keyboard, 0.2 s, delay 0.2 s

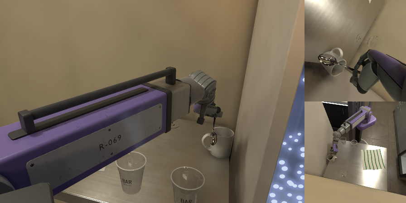R 235 356 739, 80 54 28, -51 34 79, 0, tips 18 39 104, 20 54 103, 7 33 75, -8 29 68, -17 31 60. Camera 526, 1 38 92, 100 -2 0

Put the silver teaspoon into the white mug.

> d10 r11 w4 i5 e7 l2
